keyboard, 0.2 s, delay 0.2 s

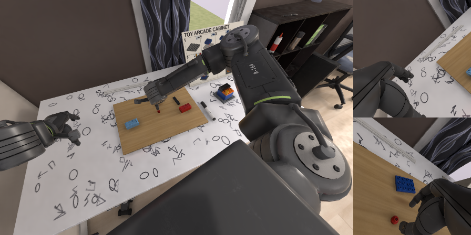R -95 511 438, 0 100 -1, -8 1 100, 18, tips 13 19 104, 13 61 105, 5 37 62, -8 34 56, -17 33 50. L -334 379 216, -7 99 16, 39 17 -90, 81, tips 12 8 104, 20 -86 105, 5 -87 105, -9 -34 55, -18 -33 50. Base. Head -33 55. Camera 1283, 0 82 58, 100 0 0

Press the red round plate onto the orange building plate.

R> f1 w1
